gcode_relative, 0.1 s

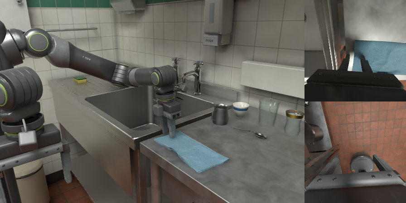R 593 94 992, 0 0 -100, 0 -100 0, 110. L 450 559 917, 5 6 -100, 100 -9 4, 34. Camera 1058 48 1307, -77 55 -32, 59 80 -3

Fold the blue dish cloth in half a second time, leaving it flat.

T2 G91 G1 X0.1 Y-0.2 Z-1.0 A-0.1 B0.1 C-0.1 S25.8
